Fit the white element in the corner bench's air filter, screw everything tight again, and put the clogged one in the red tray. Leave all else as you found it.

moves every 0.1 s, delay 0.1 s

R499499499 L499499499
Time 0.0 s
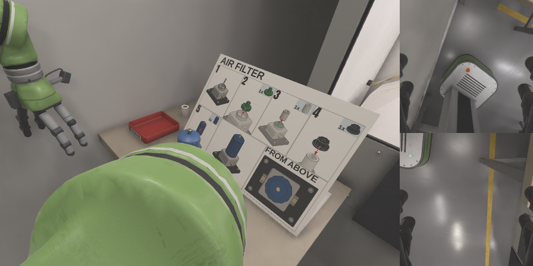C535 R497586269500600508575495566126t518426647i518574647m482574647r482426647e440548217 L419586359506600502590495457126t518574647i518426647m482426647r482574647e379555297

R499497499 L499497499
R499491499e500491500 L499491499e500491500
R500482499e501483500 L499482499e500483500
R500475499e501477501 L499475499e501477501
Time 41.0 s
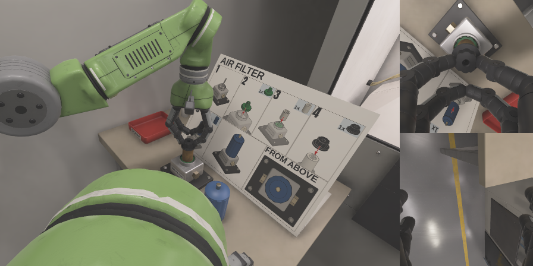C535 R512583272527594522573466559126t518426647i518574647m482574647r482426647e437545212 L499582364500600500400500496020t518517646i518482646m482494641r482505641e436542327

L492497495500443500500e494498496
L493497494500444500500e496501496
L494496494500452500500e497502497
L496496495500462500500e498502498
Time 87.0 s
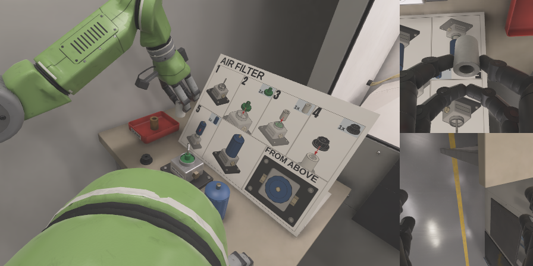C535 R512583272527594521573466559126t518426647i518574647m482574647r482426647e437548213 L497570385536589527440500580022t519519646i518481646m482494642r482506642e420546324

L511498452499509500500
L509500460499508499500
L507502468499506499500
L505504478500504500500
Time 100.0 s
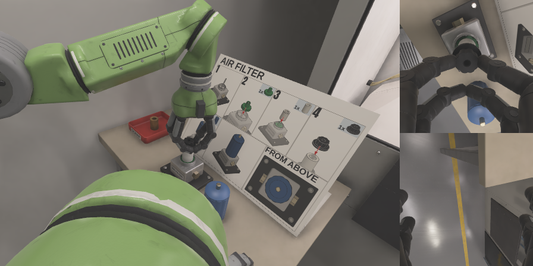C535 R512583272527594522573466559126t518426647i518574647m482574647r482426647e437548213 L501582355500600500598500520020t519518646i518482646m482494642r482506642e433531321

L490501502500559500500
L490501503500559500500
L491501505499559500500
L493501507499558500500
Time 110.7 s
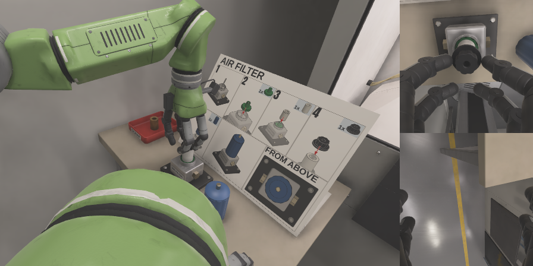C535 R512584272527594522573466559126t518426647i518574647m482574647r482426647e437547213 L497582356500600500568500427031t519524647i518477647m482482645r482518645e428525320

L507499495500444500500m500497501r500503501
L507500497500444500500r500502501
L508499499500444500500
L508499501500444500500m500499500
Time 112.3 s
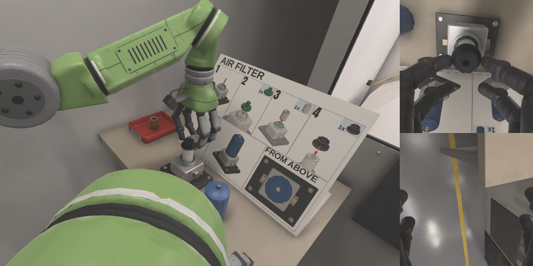C535 R512583272527594522573466559126t518426647i518574647m482574647r482426647e437548213 L502582363500600500421500562031t519523647i518477647m482477647r482523647e437538326

L491500502500444500500
L490500500500443500500
L491499498500444500500
L491499497500444500500
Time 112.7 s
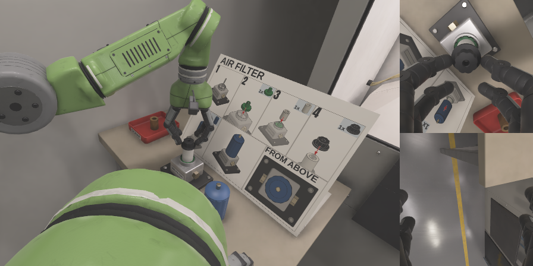C535 R512583272527594522573466559126t518426647i518574647m482574647r482426647e437547213 L499582364500600500401500484031t519523647i518477647m482477647r482523647e435540326

L492500495500444500500
L493500494500445500500
L494499494500453500500
L496499495500463500500
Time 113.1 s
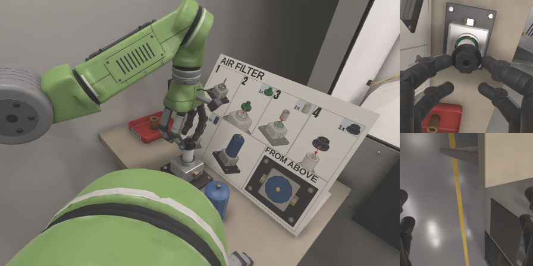C535 R512583272527594522573466559126t518426647i518574647m482574647r482426647e437547213 L496582362500600500443500418031t519523647i518477647m482477647r482523647e433544325

L498499496500479500500
L499499498
hold
hold
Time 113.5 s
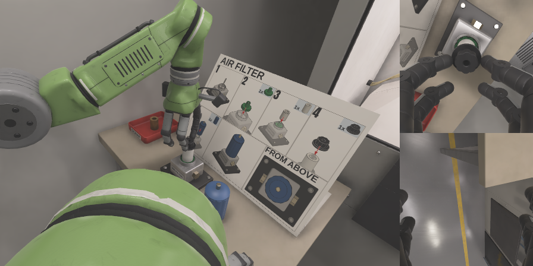C535 R512583272527594522573466559126t518426647i518574647m482574647r482426647e437547213 L496582361500600500466500406031t519523647i518477647m482477647r482523647e433546324

L499500500500501500500t500495500i500505500m500505500r500495500
L499499500500502500500i500510500
L499499500500505500500t500495500i500505500m500505500r500494500
L499499500500508500500t500499500i500501500m500505500r500494500
L500500502500516500500i500500499m500505500r500495500
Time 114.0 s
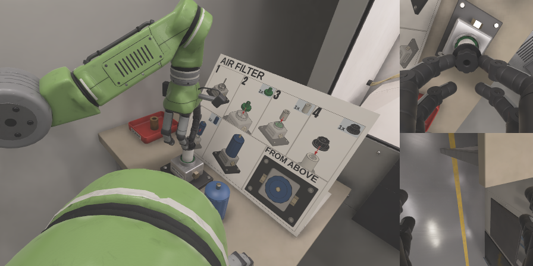C535 R512583272527594522573466559126t518426647i518574647m482574647r482426647e437547213 L496582361500600500463500407023t519520647i518481647m482482647r482518647e433546324

L501499503500526500500t500496499i500506498m500503499r500496499
L503499504500540500500t500490496i500516494m500511495r500488494
L505499504500551500500t500483493i500524490m500519491r500481490
L507499504500555500500t500482492i500527488m500520490r500480490
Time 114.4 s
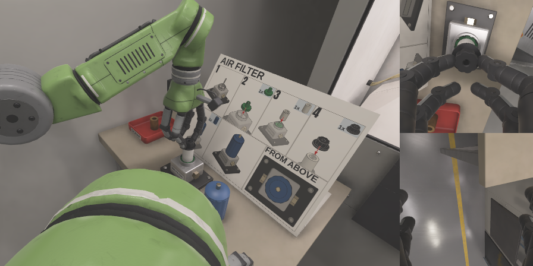C535 R512583272527594522573466559126t518426647i518574647m482574647r482426647e437547213 L496582362500600500431500428022t519518647i518481647m482487645r482512645e433544325

L507499502500556500500i500528488
L507499500500556500500m500513494r500487494
L507499499500556500500
L507499497500557500500
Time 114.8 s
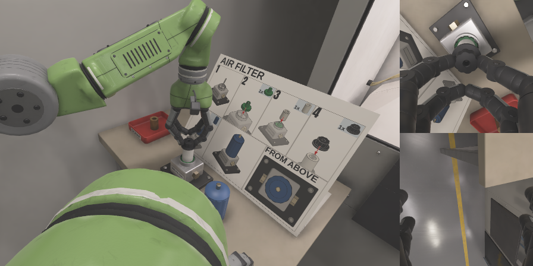C535 R512583272527594522573466559126t518426647i518574647m482574647r482426647e437547213 L500582364500600500400500500020t519517646i518481647m482494642r482505642e435541326

Re501501501 L506499496501557500500e504488499
L505499494501556500500
L504499493500556500500
L503499492500556500500
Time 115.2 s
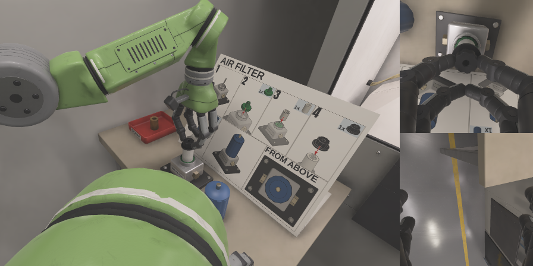C535 R512583272527594522573466559126t518426647i518574647m482574647r482426647e437547213 L503582362500600500433500574020t519517646i518481647m482494643r482505642e437536326

L501499492500557500500
L499499492501557500500
L498499492501556500500
L496499492500556500500
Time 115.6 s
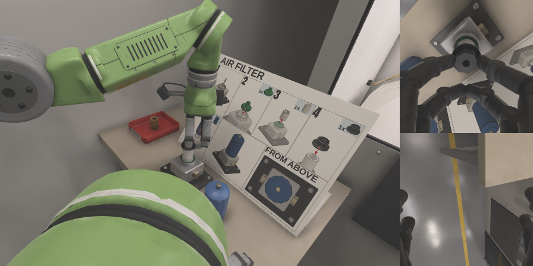C535 R512584272527594522573466559126t518426647i518574647m482574647r482426647e437547213 L504582359500600500509500600020t518517646i518481647m482494643r482505642e437534324

L494499493500556500500
L493499494500557499500
L492499495501557499500
L491499497501556500500
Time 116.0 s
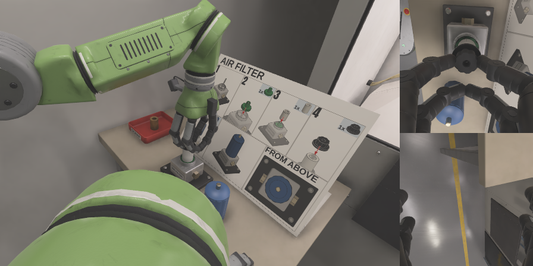C535 R512584272527594522573466559126t518426647i518574647m482574647r482426647e437547213 L503582356500600499579500561020t518517646i518481647m482494643r482505642e434532322

L491499499500556500500
L491499501500556500500
L491499502500557499500
L491499504500557499500
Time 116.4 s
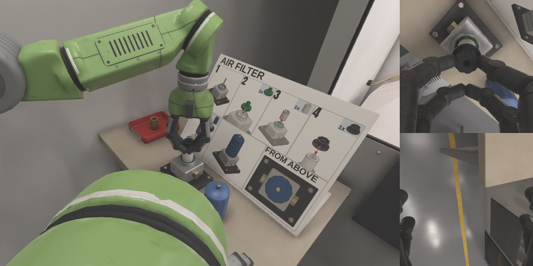C535 R512583272527594522573466559126t518426647i518574647m482574647r482426647e437547213 L499582355500600500599500484020t518517646i518481647m482494643r482505642e431529321

L492499505500557500500
L494499506500556500500
L495499507499555500500
L497499507499547500500
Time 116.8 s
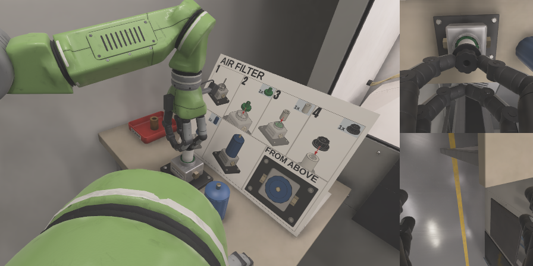C535 R512583272527594522573466559126t518426647i518574647m482574647r482426647e437547213 L496582357500600500555500416020t518517646i518481647m482494643r482505642e428526320

L498499505500537500500
L499499503500521499500
hold
L499499500500501500500
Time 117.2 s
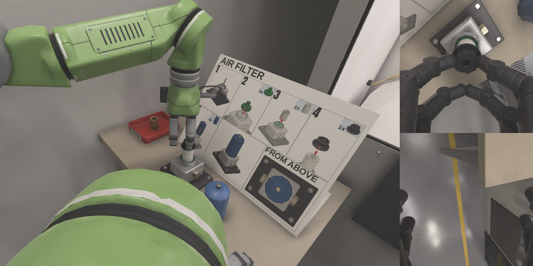C535 R512583272527594522573466559126t518426647i518574647m482574647r482426647e437547213 L495582359500600500504500400020t518518646i518482647m482494643r482505642e428524321

hold
hold
L499499499499499500500t500487495i500521491m500510495r500490495
L499499499499497500500t500495499i500508498m500503499r500497499
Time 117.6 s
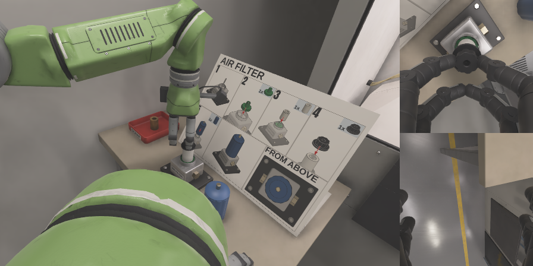C535 R512583272527594522573466559126t518426647i518574647m482574647r482426647e437547213 L495582359500600500503500400020t518518646i518482647m482494643r482505642e428524321

L499499499500495500500t500501500i500499500m500499500r500501500
L499499498500492500500t500501500m500499500r500501500
L500500497500484500500t500501499i500497500m500498500r500502500
L500500495500474499500t500502500i500497500m500498500r500502500
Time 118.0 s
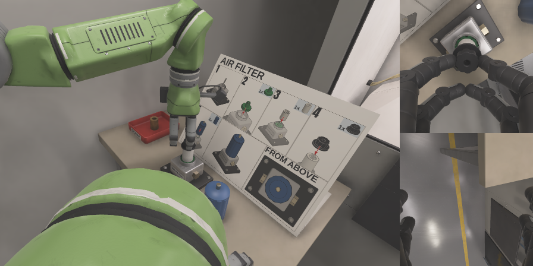C535 R512583272527594522573466559126t518426647i518574647m482574647r482426647e437547213 L495582359499600500510500401023t518520647i518480647m482492643r482506643e428524321

L502499493500460499500t500505500i500496500m500493501r500507501
L503499493500449500500m500490502r500512503
L505500493500445500500t500502500i500499500m500489503r500512503
L506500494500444500500t500499500i500500499m500492502r500510502
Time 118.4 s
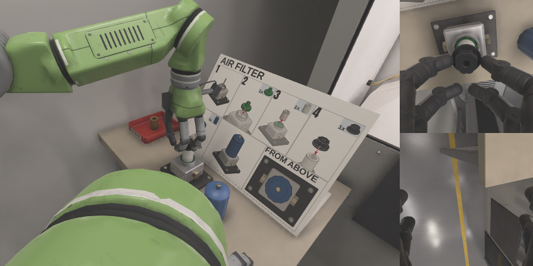C535 R512583272527594522573466559126t518426647i518574647m482574647r482426647e437547213 L496582357500600500560500420031t518524647i518477647m482486644r482512644e428527321

L506499495500444500500m500495501r500506501
L507499497500444500500m500497501
L507499499500444500500
L507499501500443500500
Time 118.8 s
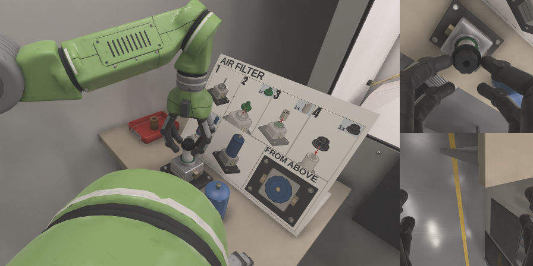C535 R512583272527594522573466559126t518426647i518574647m482574647r482426647e437547213 L499582355500600500599500489030t518523647i518477646m482478646r482522646e431530321

L507499503500443500500
L507500504500444500500
L505499505501444500500
L504499506501443500500
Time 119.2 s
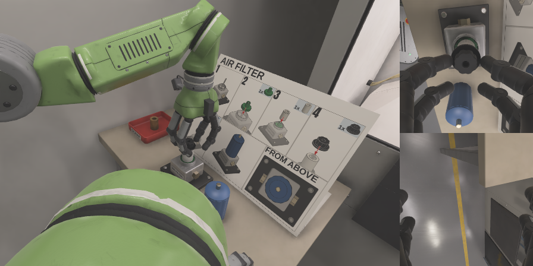C535 R512583272527594522573466559126t518426647i518574647m482574647r482426647e437547213 L503582356500600499575501566030t518523647i518477646m482477647r482522646e435533323

L502499507500443499500
L500499508500444499500
L498499508500444500500
L497499508500444500500
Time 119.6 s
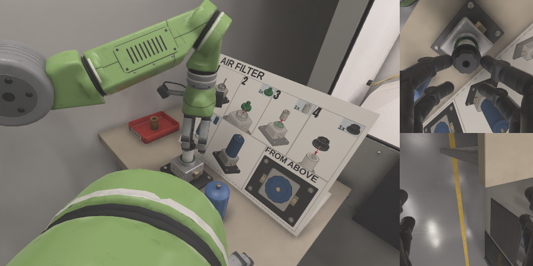C535 R512583272527594522573466559126t518426647i518574647m482574647r482426647e437547213 L504582359500600500502500600030t518523647i518477646m482477647r482522646e437536324

L496500508500444500500
L494500506500444500500
L493499505500444500500
L492499503500444500500
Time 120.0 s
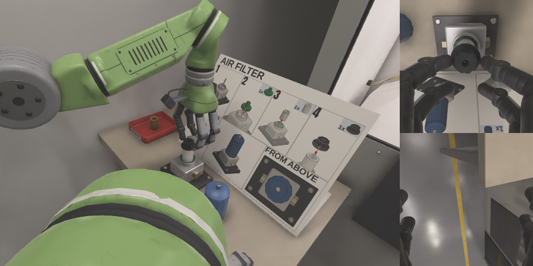C535 R512583272527594522573466559126t518426647i518574647m482574647r482426647e437547213 L503582363500600500428500570030t518523647i518477646m482477647r482522646e437538326

L491499502500444500500
L490499500500444500500
L490499499500444500500
L491500497500444500500
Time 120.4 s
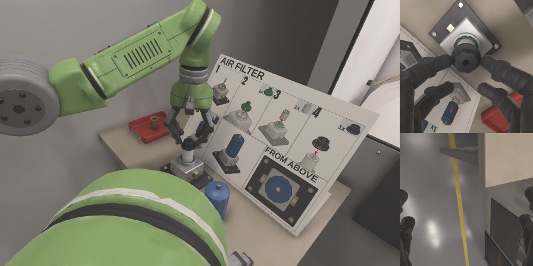C535 R512583272527594522573466559126t518426647i518574647m482574647r482426647e437547213 L499582364500600500400500495030t518523647i518477646m482477647r482522646e435542326

L492500495500443501500
L493499494500445501500
L495499494500453500500
L496499495500463500500
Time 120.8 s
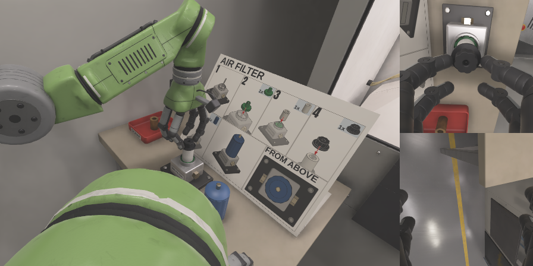C535 R512583272527594522573466559126t518426647i518574647m482574647r482426647e437547213 L496582362500600500436500423030t518523647i518477646m482477647r482522646e433545325

L498499496500479500500
L499499498500493500500
hold
hold
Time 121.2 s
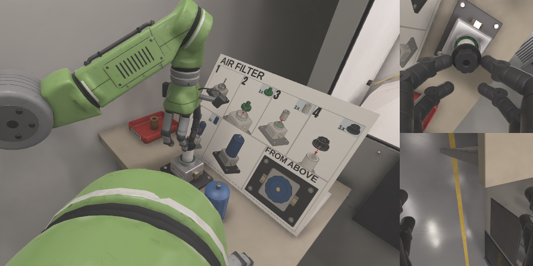C535 R512583272527594522573466559126t518426647i518574647m482574647r482426647e437547213 L495582361500600500466500406030t518523647i518477646m482477647r482522646e433546325

L499499500500501500500t500495500i500505501m500506500r500496501
L499499500500503500500i500510501r500491501
L499500500500505500500t500495500i500506500m500506500r500496500
L499500500500508500500t500499500m500506500r500494500
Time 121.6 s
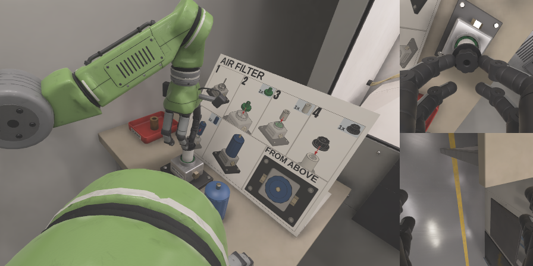C535 R512583272527594522573466559126t518426647i518574647m482574647r482426647e437547213 L495582361500600500464500407023t518520647i518481648m482482647r482518647e433546325

L500500501500516500500t500495498i500508497m500506498r500495498
L501500503500526500500t500489496i500518493m500514494r500486494
L503499504500540500500t500483493i500526488m500520489r500479489
L505499504500550500500t500482493i500527488m500518491r500481491
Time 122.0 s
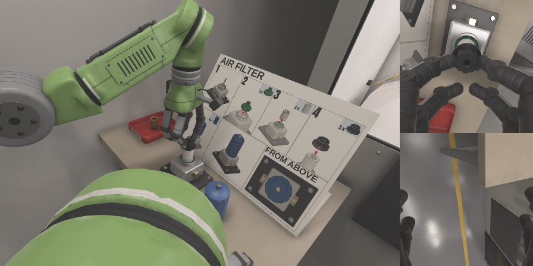C535 R512583272527594522573466559126t518426647i518574647m482574647r482426647e437547213 L496582362500600500438500421021t518518647i518482647m482492644r482508643e433546325

L506499504500555500500t500482492i500528487
L507499502500556500500
L507499500500557500500
L507499499500556500500t500482493
